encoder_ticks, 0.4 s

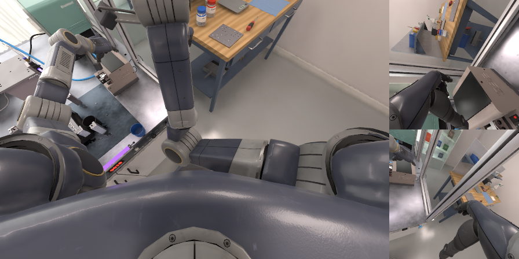R joints -66 64 23 99 -56 -116 5, 425 54 402, 0 0 -100, 100 0 0, 96, tips 15 -12 123, 21 106 124, 4 106 125, -13 107 122, -28 104 102. L joints 45 69 -63 38 79 -44 -76, 717 454 192, 39 38 -84, -72 70 -1, 71, tips 14 12 123, 15 -105 124, 6 -44 72, -10 -42 63, -21 -39 57. Torso joints 667. Camera 91 2 701, 36 -1 -93, -2 -100 0
1298,2776,2311,3177,1414,733,2100,96,15,-12,123,21,106,124,4,106,125,-13,107,122,-28,104,102,2559,2834,1327,2481,2942,1546,1178,71,14,12,123,15,-105,124,6,-44,72,-10,-42,63,-21,-39,57,667

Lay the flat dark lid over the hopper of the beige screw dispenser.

1298,2775,2312,3178,1415,734,2100,96,15,-12,123,21,106,124,4,106,125,-13,107,122,-28,104,102,2659,2833,1287,2734,2866,1436,1399,72,15,12,123,15,-106,124,6,-44,74,-11,-42,65,-21,-39,59,667
